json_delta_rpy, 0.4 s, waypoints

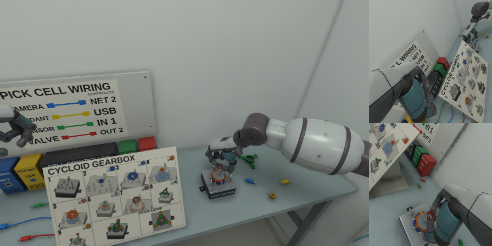R 546 -396 978, -9 -3 -100, 94 33 -10, 15, tips 24 33 134, 26 81 135, 9 56 78. L 643 218 1228, 0 0 -100, -65 76 0, 8, tips 24 -38 133, 26 -79 136, 9 -54 93. Base. Camera 130 -37 1552, 75 -35 -56, -42 -91 0

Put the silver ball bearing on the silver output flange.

{"right": {"position": {"x": -0.9, "y": 0.4, "z": -7.0}, "rotation": {"roll": -0.1, "pitch": -0.2, "yaw": -0.2}, "grip": 0.00, "thumb": {"thumb_x": 0.4, "thumb_y": 6.8, "thumb_z": -2.9}, "index": {"index_x": 1.0, "index_y": -7.2, "index_z": -2.6}, "middle": {"middle_x": 0.0, "middle_y": 0.0, "middle_z": -0.1}}, "left": {"position": {"x": -0.2, "y": -0.4, "z": -0.1}, "thumb": {"thumb_x": 0.1, "thumb_y": -0.2, "thumb_z": -0.1}, "index": {"index_x": 0.0, "index_y": 0.4, "index_z": -0.1}, "middle": {"middle_x": 0.0, "middle_y": -0.6, "middle_z": -0.3}}, "base": {"forward": 0.0, "left": -0.1, "turn_left": 0.0}}
